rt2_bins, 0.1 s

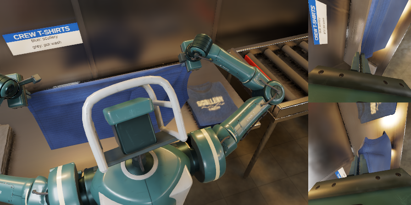R 436 -305 1315, 62 -1 -79, -79 2 -62, 4. L 460 327 1312, 60 -2 -80, -80 3 -61, 4. Base. Camera -301 43 1925, 66 -19 -72, -31 -95 -4

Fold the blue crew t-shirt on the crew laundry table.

0 134 128 124 128 128 128 241 135 129 123 128 128 128 255 128 128 128
